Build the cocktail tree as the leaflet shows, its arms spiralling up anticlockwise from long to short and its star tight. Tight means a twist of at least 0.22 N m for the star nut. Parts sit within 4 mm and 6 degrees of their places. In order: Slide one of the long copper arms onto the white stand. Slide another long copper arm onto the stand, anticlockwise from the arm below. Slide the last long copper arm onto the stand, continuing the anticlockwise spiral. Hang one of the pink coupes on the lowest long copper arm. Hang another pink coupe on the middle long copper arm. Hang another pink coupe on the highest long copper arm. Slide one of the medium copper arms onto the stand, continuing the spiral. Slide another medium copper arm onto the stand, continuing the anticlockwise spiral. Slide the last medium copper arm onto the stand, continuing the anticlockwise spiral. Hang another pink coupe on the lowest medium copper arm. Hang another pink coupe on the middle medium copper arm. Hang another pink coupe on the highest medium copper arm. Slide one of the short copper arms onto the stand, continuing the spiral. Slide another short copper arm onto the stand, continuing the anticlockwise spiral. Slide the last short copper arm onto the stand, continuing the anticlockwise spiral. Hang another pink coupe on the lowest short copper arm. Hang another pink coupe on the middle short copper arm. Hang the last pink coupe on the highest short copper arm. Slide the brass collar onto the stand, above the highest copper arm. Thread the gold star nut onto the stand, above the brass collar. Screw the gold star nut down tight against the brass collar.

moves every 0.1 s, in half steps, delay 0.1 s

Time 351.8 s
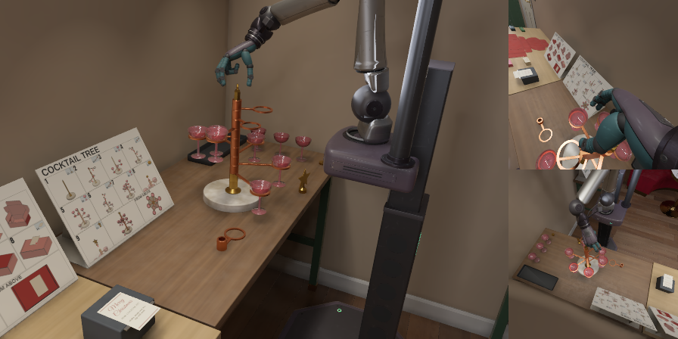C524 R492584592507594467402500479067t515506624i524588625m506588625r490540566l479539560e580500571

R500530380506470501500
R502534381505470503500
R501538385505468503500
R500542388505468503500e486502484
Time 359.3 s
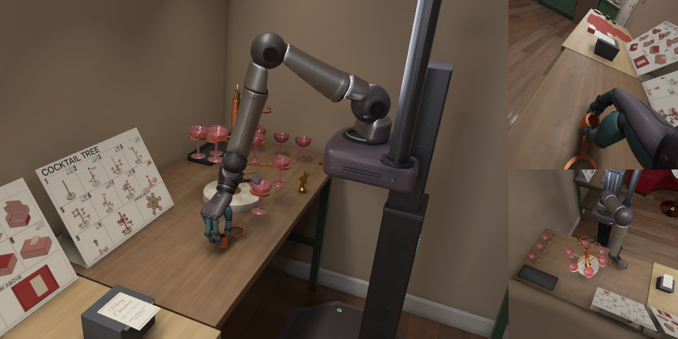C524 R489684532515598488439500421024t515526624i524564625m506566625r490541557l479541551e517549560

R502416492t503526491i498486495m500489495r499502499e540432488
R502402490t504529490i498485495m500488495
R502388492t504530489i498484495m500487495
R502380492
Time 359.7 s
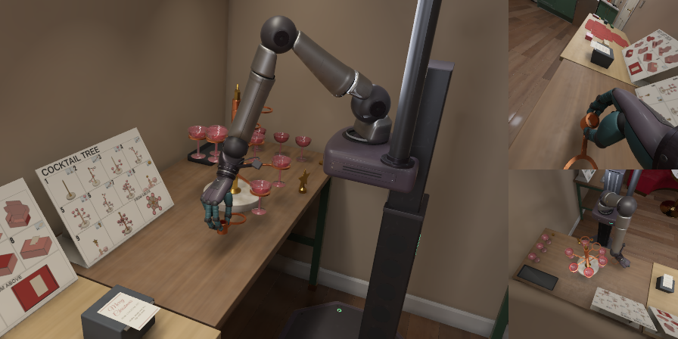C524 R489671530515598488439500421023t515526624i524564625m506565625r490542556l478542551e522539559

R501376494i497484494
R503376497e581418492
R504376499e583424492
R505376503e586430495
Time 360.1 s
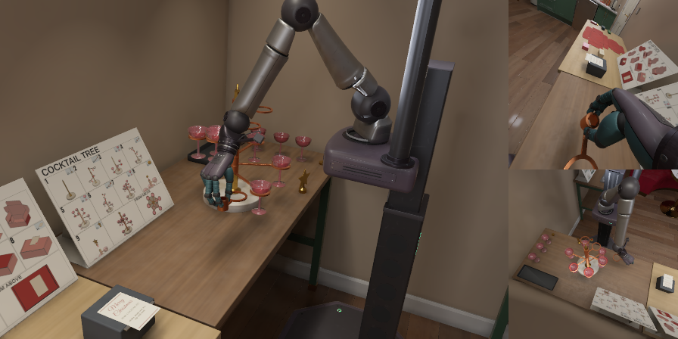C524 R489650529515598488439499421023t514526624i524564625m506566625r490543556l478542551e535524559

R506376510e586436502
R504376516e585444505
R504376517e585450507
R506378518
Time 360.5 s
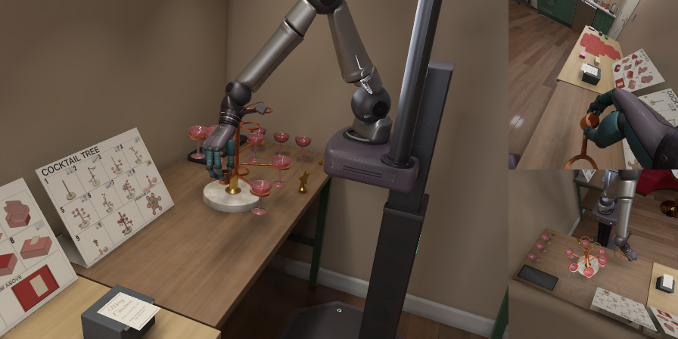C524 R489629531515598488439499421023t514526624i524564625m506565625r490543556l478542551e550513559

R508380518
R507380522
R505380528
R503382536
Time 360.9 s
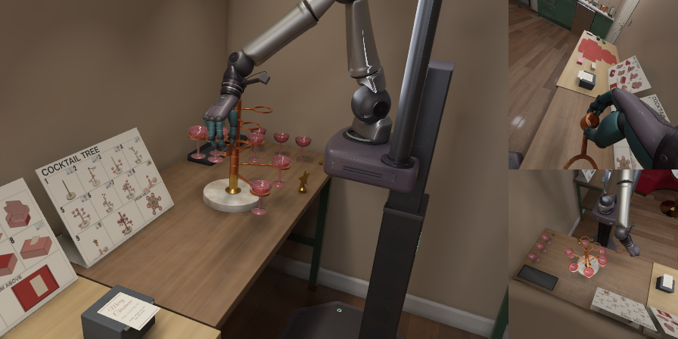C524 R490609534515598488439499421023t514527624i524564625m506565625r490543556l478542551e564505561

R505386547
R506388557500502500500
R506396572
R508408583
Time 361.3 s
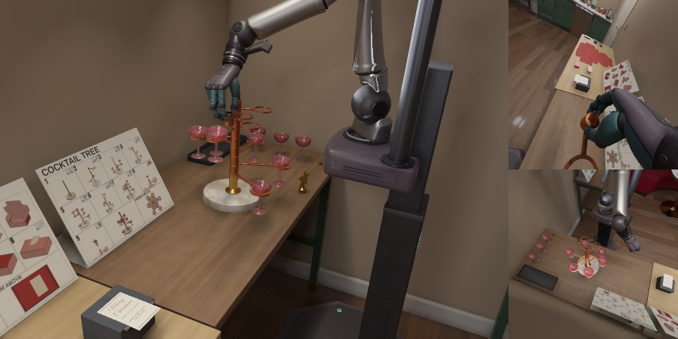C524 R490588543515598488439499421023t514527624i524564625m506565625r490543556l478542551e577501566

R507422595500502498500
R504436604500502498500
R504448613500504500500
R505460619
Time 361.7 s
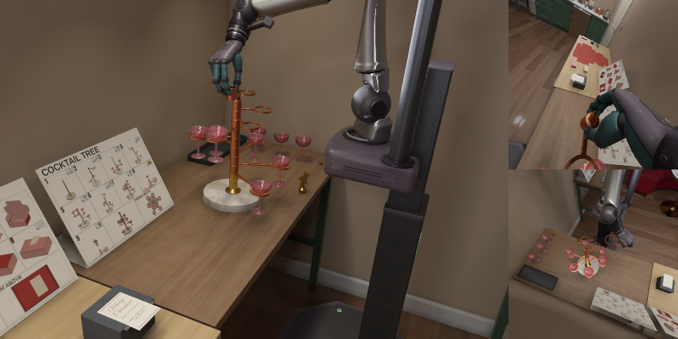C524 R491576560515598488437499422023t514527624i524564625m506565625r490543556l478542551e579501568

R506468621e474506506
R508472622500502498500
R510478622
R510486622500502498500
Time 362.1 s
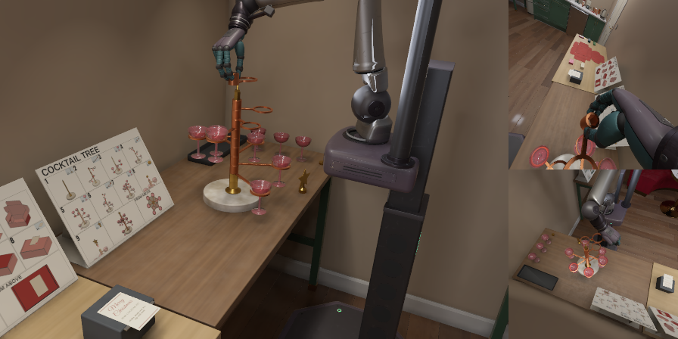C524 R491572578515598487436499423023t514527624i524564625m506565625r490543556l478542551e575501569

R510498620502502500500
R510510614
R508518603
R508522591
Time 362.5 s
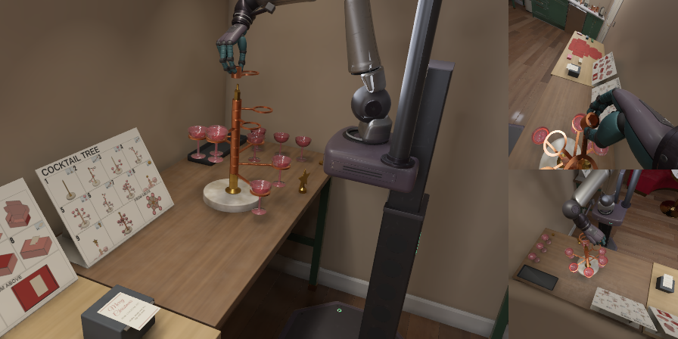C524 R492572598514598487436500423023t514527624i524564625m506565625r490543556l478542551e568503573

R505524578
R504522563
R505518547
R504514534e474512512
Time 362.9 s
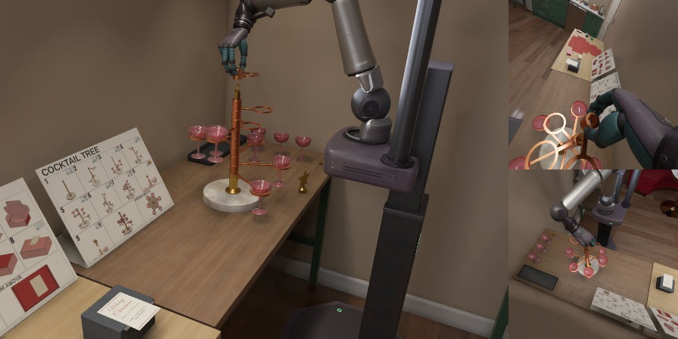C524 R493577612514598487436500423023t514527624i524564625m506565625r490543556l478542551e559507580

R503508521
R503504511
R503500503
hold
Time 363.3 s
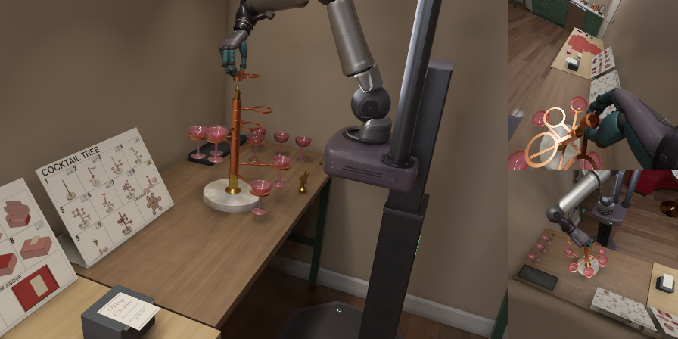C524 R493578615514598488436500423023t514527624i524564625m506565625r490543556l478542551e557508580

hold
R502500500t506530489i497483494
R504502501501502502500
R504506499505502505500
R506508500506504508500
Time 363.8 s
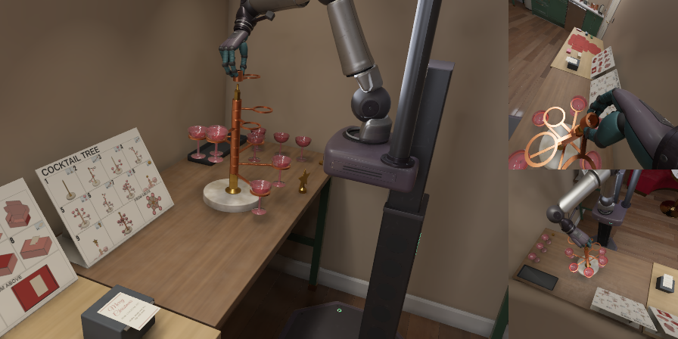C524 R493578615514598488435500424023t515526624i523564625m506565625r490543556l478542551e557508580

R504516499506502508500
R504522499
R502524499
R502524499
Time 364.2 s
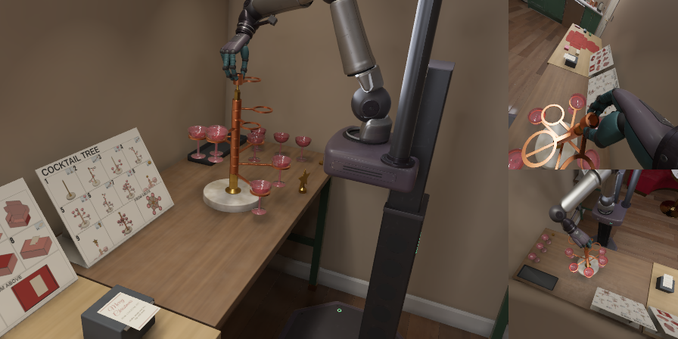C524 R493582615510599491435499424023t516526624i523564625m506565625r490543556l478542551e559507579

R502518499500502502500
R502512499
Rt503530488m500488495
hold
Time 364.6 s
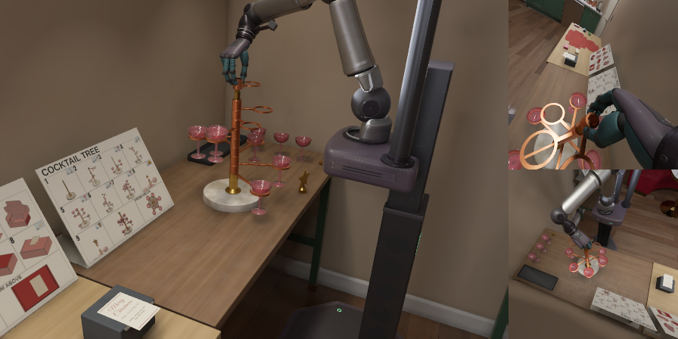C524 R493585614509599490434499425023t516526624i523564625m506565625r490543556l478542551e559507580

hold
hold
R503498503500494500500
R503500505500490500500
